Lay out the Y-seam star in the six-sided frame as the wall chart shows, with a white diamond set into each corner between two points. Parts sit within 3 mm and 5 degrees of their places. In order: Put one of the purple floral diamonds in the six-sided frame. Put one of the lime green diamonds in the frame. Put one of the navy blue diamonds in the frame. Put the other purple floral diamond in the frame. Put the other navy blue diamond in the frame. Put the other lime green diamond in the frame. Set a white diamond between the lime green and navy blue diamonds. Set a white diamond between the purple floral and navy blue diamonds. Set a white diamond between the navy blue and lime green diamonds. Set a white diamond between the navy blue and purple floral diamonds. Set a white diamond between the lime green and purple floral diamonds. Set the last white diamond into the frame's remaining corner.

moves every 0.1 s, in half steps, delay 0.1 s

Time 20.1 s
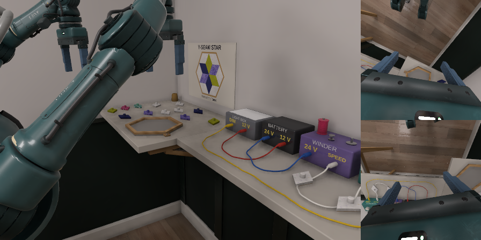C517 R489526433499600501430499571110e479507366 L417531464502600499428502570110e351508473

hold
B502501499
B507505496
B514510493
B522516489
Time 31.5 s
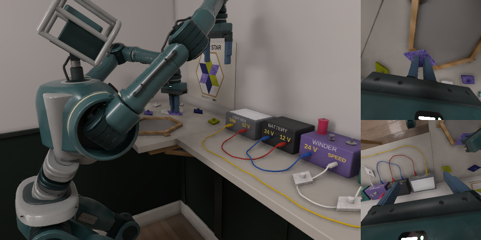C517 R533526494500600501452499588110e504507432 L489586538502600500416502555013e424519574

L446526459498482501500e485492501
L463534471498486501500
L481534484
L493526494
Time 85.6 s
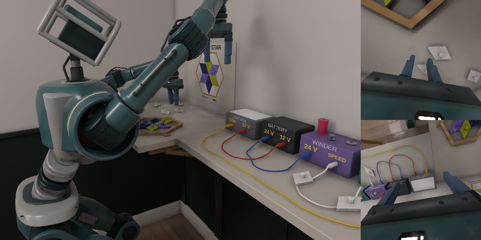C517 R533526494500600501452499588110e504507432 L489588581504600501435502576031e416551588

L523524572499492503500e523498493
L520534559499494503500
L513544540
L506538521500498500500
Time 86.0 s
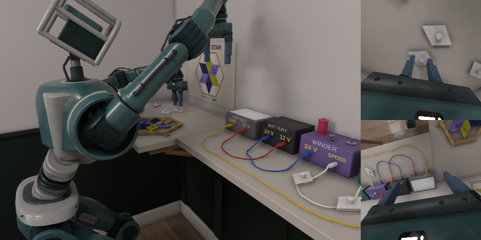C517 R533526494500600501452499588110e504506432 L494594595502600499431502573031e420552587

L503524507
L500514500
L500508500
hold
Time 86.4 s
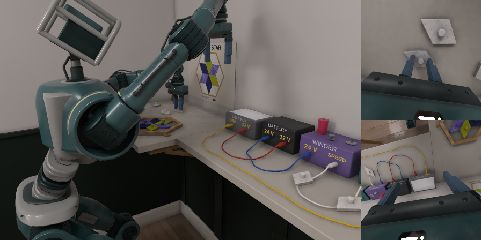C517 R533526494500600501452499588110e504506432 L494599597502600499431502572031e420554587

hold
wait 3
L501500497
hold
hold
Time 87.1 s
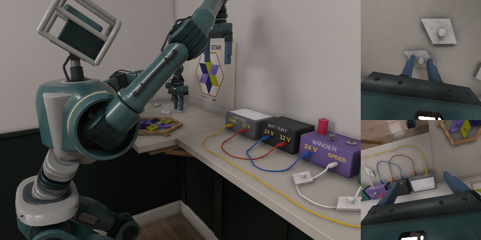C517 R533526494500600501452499588110e504506432 L494599597502600499431502572031e420555587

hold
L498500501500500500495
hold
L500500500500500500495
hold
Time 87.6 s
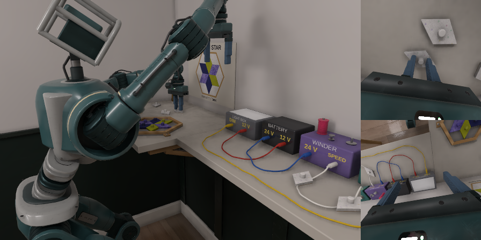C517 R533526494500600501452499588110e504506432 L494599597502600499431502572026e420555587

L500500500500500500495
hold
L500500500500500500495
hold
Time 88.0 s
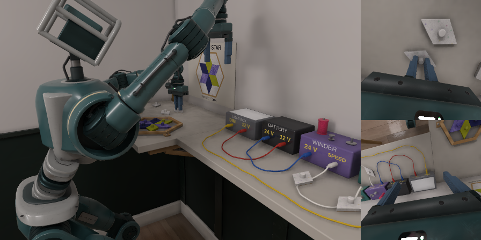C517 R533526494500600501452499588110e504506432 L494599597502600499431502572018e420555587

L500500500500500500496
hold
L500500500500500500496
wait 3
L500490500
L499478498
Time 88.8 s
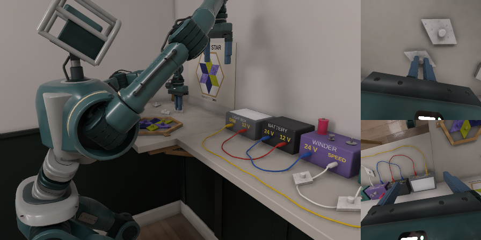C517 R533526494500600501452499588110e504506432 L494599597502600499431502572013e420555587

L495460487500498500500
L487452471500494500500
L474456450500490500500
L465470430500488500500
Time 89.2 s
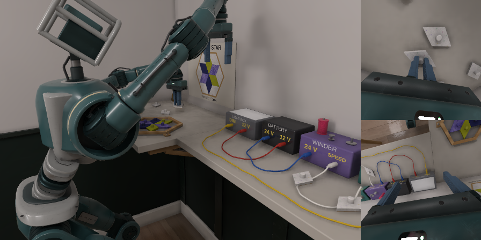C517 R533526494500600501452499588110e504506432 L492591593503600499429502570013e420552587

L459482421500486500500
L460488417498486501500e472482506
L459492415499484503500e474474504
L459494415498484501500
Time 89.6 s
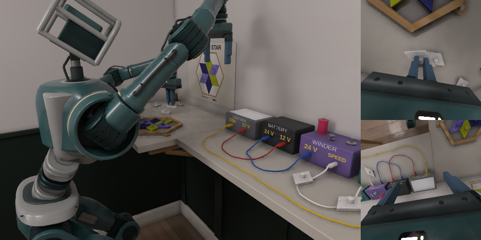C517 R533526494500600501452499588110e504506432 L484587576503600500422502563013e413550589

L459496415498486501500
L459496415498486501500
L458496413498484501500
L458498413498484501500
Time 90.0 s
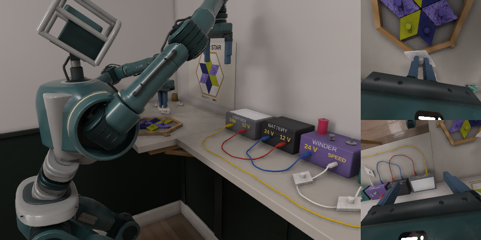C517 R533526494500600501452499588110e504507432 L475586558503600500416502554013e410547589

L459500415498484501500
L459502415498486501500
L459502415498486501500e522480490
L460504417498484501500e525478488
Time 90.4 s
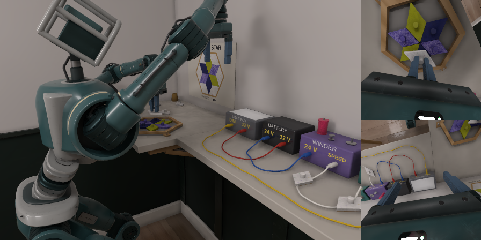C517 R533526494500600501452499588110e504507432 L467586540503600500410502544013e412545588

L459508415498484501500e531478486
L460514419498486501500
L465522430498488501500
L473530446498490501500
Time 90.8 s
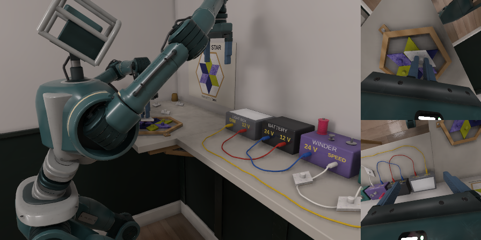C517 R533526494500600501452499588110e504507432 L458588522503600500406502534013e419541585

L486532469
L495526487
L499516496500500500500
hold
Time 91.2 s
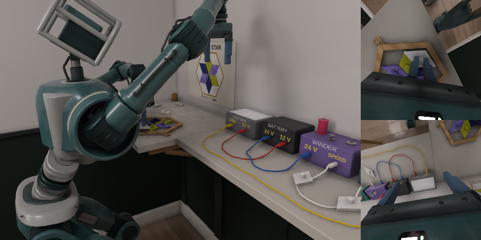C517 R533526494500600501452499588110e504507432 L455594516502600500405502531013e424542584

L502504499
L500502500
hold
hold
hold
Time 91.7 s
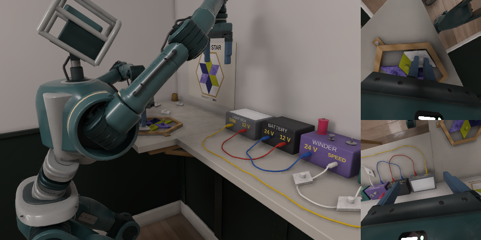C517 R533526494500600501452499588110e504507432 L455595516502600500405502531013e425542584

L501502502
L501506502
L500510500
L500514500
L500512500
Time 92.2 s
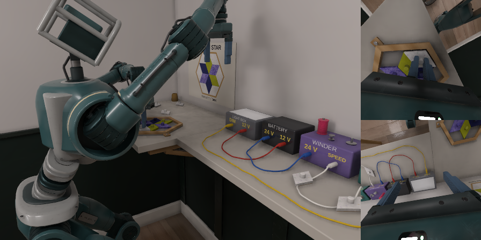C517 R533526494500600501452499588110e504507432 L456596517502600500405502530013e424543584

L500508500
hold
L500502500
hold
hold
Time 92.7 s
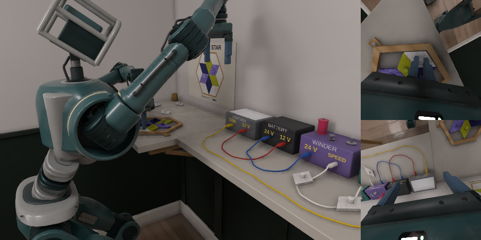C517 R533526494500600501452499588110e504507432 L456598517502600500405502531013e425544584

hold
L500500500500500500514
hold
hold
hold
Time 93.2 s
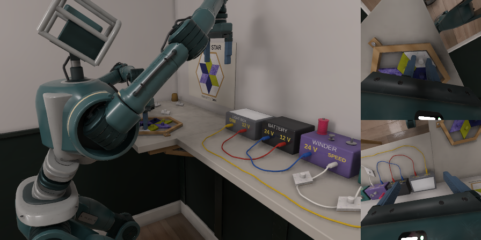C517 R533526494500600501452499588110e504507432 L456598517502600500405502531027e425544584

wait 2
L500490500
L501478502
L502462512
L508452527498502501505
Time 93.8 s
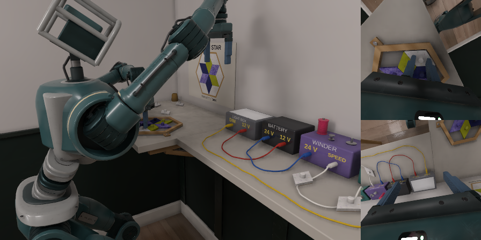C517 R533526494500600501452499588110e504507432 L456596517502600500405502531027e424543584

L516460552495506504500
L524472574495508504500e443510524
L527486586494510502500
L527494586494510502500
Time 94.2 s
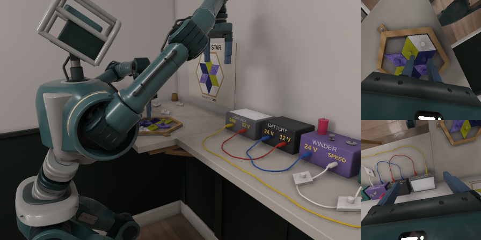C517 R533526494500600501452499588110e504506432 L459587527501600497406502534032e416543587

L527498586493510505500
L527500588495508504500
L527502588494508502500
L527504586494510502500
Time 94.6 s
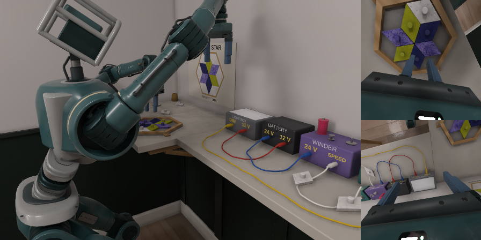C517 R533526494500600501452499588110e504506432 L464586545498600492409501540032e407548590

L527506586495510504500
L525506587495510504500
L527508586494510502500e500500500
L528510585494508502500e510500498
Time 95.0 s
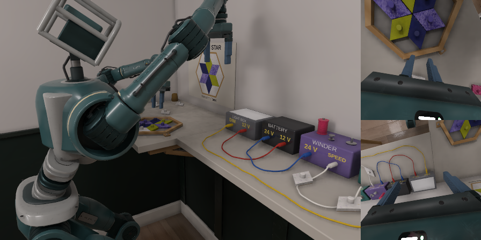C517 R533526494500600501452499588110e504506432 L469587564495599487412501547032e404551591

L528514585496508501500
L527522582497510503500e522500496
L522534569497508503500e518494495
L516540547498506501500
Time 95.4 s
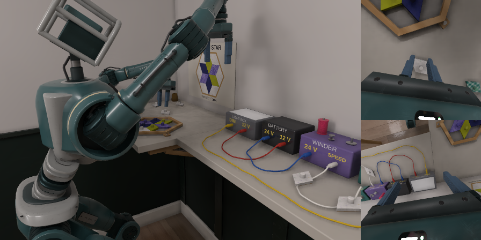C517 R533526494500600501452499588110e504506432 L474591582492598483415502552032e407551590

L507538525
L504528509
L501514502
L502506499
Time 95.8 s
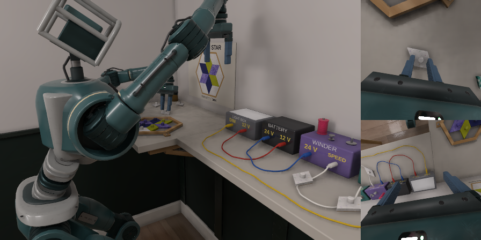C517 R533526494500600501452499588110e504507432 L476598589491598482416502555032e409552590

hold
hold
L499500498
hold
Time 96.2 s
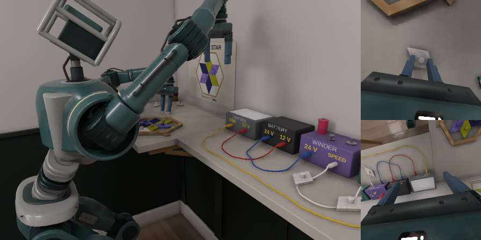C517 R533526494500600501452499588110e504507432 L477599589491598482416502554032e409552590

hold
hold
L500500500500500500495
hold
L500500500500500500495
